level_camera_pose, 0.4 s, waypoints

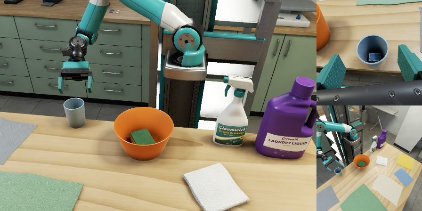R -288 561 869, 8 49 -87, -100 0 -9, 94. Camera 694, 2 59 81, 100 -4 0
R428640467508549413400500491094

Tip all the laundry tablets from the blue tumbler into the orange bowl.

R427642467508547412400500491094
